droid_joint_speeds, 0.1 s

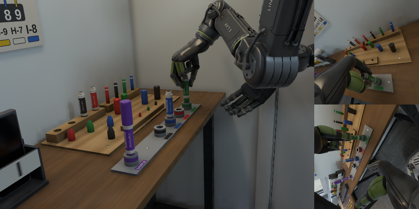R joints -22 11 -36 109 51 -36 75, 232 112 833, -6 100 8, 61 10 -79, 96, tips 15 -12 123, 21 106 124, 4 106 125, -13 107 122, -28 104 102. L joints 10 -1 -34 105 -34 -107 73, 413 113 830, 0 0 -100, -63 -78 0, 8, tips 15 -33 124, 25 -55 126, 6 -58 125, -10 -43 56, -22 -42 51. Torso joints 477. Camera -161 775 1045, 70 -65 -30, -70 -71 -6

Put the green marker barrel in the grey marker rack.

[0.00, 0.00, 0.00, 0.00, 0.00, 0.00, 0.00, 0.00, 0.000, 0.000, 0.000, 0.000, 0.000, 0.000, 0.000, 0.000, 0.000, 0.000, 0.000, 0.000, 0.000, 0.000, 0.000, -0.03, 0.00, -0.01, -0.01, -0.01, 0.03, 0.03, 1.00, 0.000, 0.000, 0.000, 0.000, 0.000, 0.000, 0.000, 0.000, 0.000, 0.000, 0.000, 0.000, 0.000, 0.000, 0.000, 0.000]
